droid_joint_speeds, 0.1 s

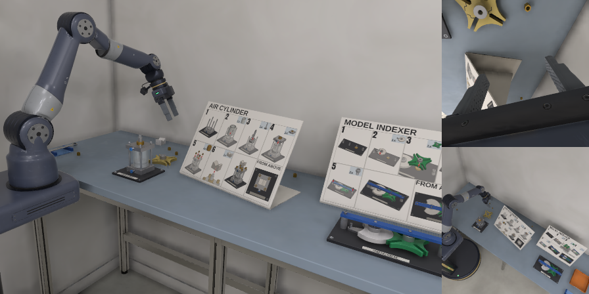R joints 6 36 71 -25 63 71, 594 -141 188, 16 -40 -90, 92 38 -1, 86. Torso joints 501. Base. Camera -584 -1074 523, 82 48 -30, 52 -85 5

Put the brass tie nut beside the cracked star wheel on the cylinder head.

[0.29, 0.52, -0.48, 1.11, 0.10, -2.08, 0.55, 0.000, 0.000, 0.000, 0.00]
